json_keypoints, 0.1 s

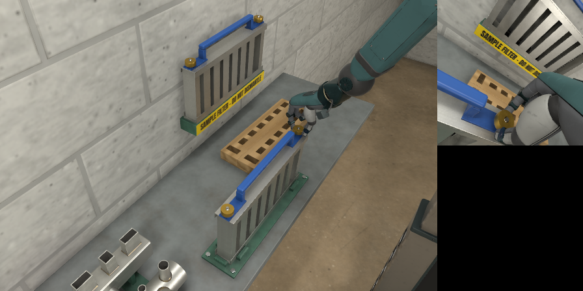R -70 -482 199, 0 0 -100, -29 -96 0, 11, tips 13 29 124, 17 66 125, 6 44 70. Base. Camera 695 -213 844, -61 -42 -67, -58 82 0
{"arm": {"points": [-69.5, -482.2, 318.8, -65.1, -466.7, 198.8, -74.0, -496.7, 198.7], "thumb": [13.0, 28.5, 124.5], "index": [16.9, 65.6, 125.1], "middle": [6.4, 44.0, 70.4]}, "base": [0.0, 0.0, 0.000]}

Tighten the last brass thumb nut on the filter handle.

{"arm": {"points": [-69.5, -481.7, 319.2, -64.9, -465.4, 199.3, -74.3, -496.9, 199.2], "thumb": [14.5, 25.0, 124.0], "index": [14.4, 68.1, 124.7], "middle": [6.4, 44.0, 69.6]}}
